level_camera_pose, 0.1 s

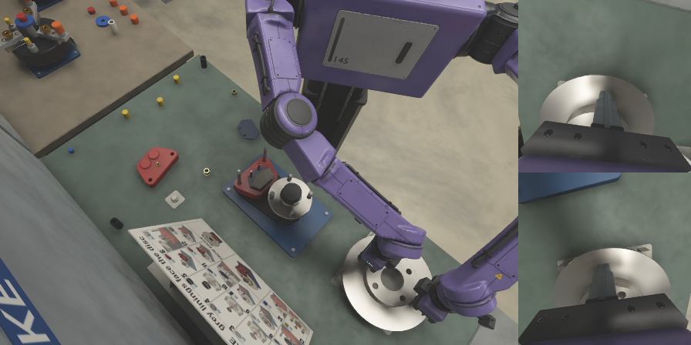R 319 837 165, -2 100 2, 70 0 71, 0. L 434 833 53, 3 100 -4, -70 -1 -71, 0. Base. Camera 888, 4 90 44, 100 -5 0
R580709291498600502570500571000 L609708263503600496430499429000 B500500500

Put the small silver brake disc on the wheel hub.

R582709290499600501570500571001 L607709265502600498430500429000
